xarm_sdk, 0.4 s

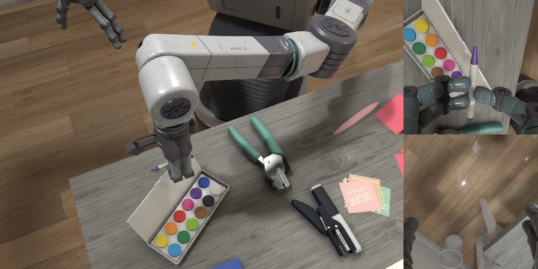R 615 -285 217, 0 0 -100, 0 100 0, 126, tips 0 -75 146, 12 74 147, -12 74 147. L 815 8 129, -1 -4 -100, -71 -71 3, 2, tips 0 11 129, 12 -8 131, -12 -8 131. Camera 1120 189 771, -51 -20 -84, -37 93 0
right.set_servo_cartesian([615.3, -285.5, 217.4, 179.8, 0.0, -179.9])
right.set_gripper_position(850)
right.move_thumb(0.0, -74.9, 145.6)
right.move_index(11.5, 73.6, 146.7)
right.move_middle(-11.5, 73.6, 146.7)
left.set_servo_cartesian([814.9, 7.5, 128.7, 178.1, -1.2, -45.0])
left.set_gripper_position(13)
left.move_thumb(0.0, 11.3, 129.3)
left.move_index(11.5, -7.7, 130.7)
left.move_middle(-11.5, -8.0, 130.6)

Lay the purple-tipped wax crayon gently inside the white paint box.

right.set_servo_cartesian([615.6, -285.1, 217.1, 179.9, -0.1, -179.9])
left.set_servo_cartesian([829.2, 45.5, 128.2, 177.0, -1.6, -26.9])
left.set_gripper_position(0)
left.move_thumb(0.0, 8.4, 127.2)
left.move_index(11.5, -5.0, 129.4)
left.move_middle(-11.5, -6.3, 129.4)
